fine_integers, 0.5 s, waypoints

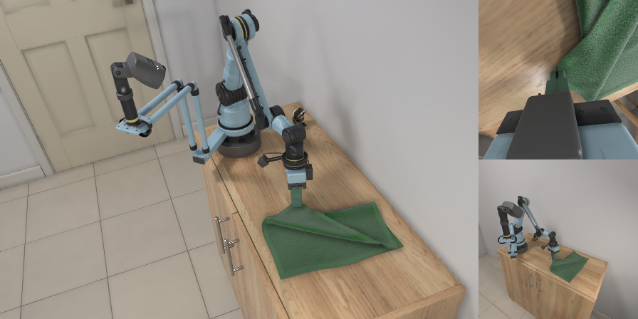R 286 -204 15, 7 -15 -99, 43 -89 16, 3. Camera 606 -1028 910, -40 66 -63, 89 44 -10
28596,-20444,1503,29088,6639,484,338

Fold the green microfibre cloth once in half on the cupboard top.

29254,-23200,4305,29670,5919,353,0
